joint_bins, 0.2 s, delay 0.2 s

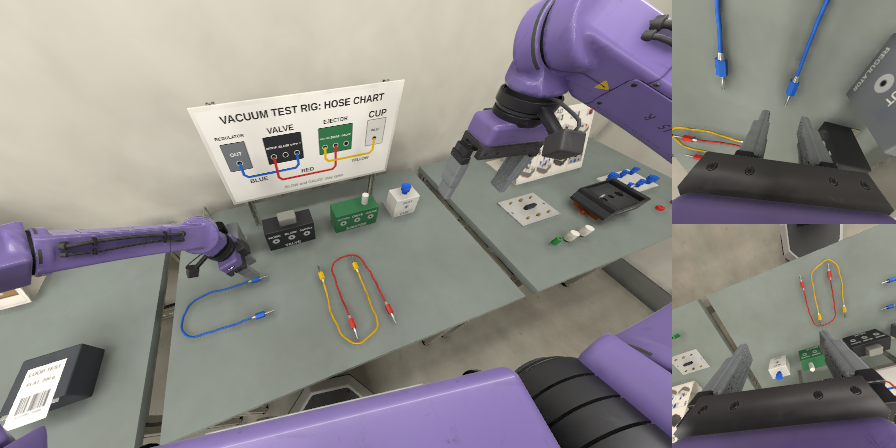R joints 154 68 60 112 -2 -141 99, 382 -305 434, 0 0 -100, 0 100 0, 94. L joints 120 40 35 107 -51 -44 -23, 493 175 94, 7 -28 -96, 97 25 0, 40. Torso joints 805. Base. Head -10 50. Camera 126 -13 696, 63 -11 -77, -18 -98 0

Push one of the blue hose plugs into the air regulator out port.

128 128 128 128 128 128 128 255 126 129 129 126 130 127 122 108 128 128 128 128 128 128
